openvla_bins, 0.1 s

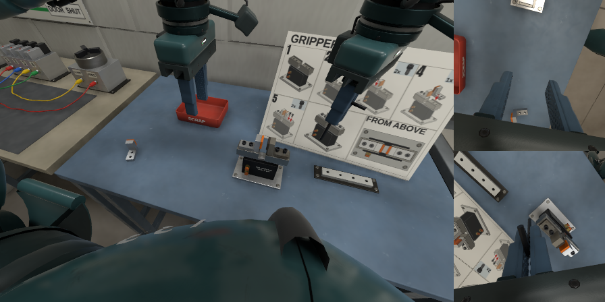R 185 -61 307, 0 64 77, -75 51 -43, 5. L -58 -97 350, -1 65 76, -30 73 -62, 42. Base. Head 17 50. Camera 1279, 0 -64 -76

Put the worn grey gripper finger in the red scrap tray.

144 131 123 128 142 144 0 145 132 129 128 128 128 96 128 128 128 128 128
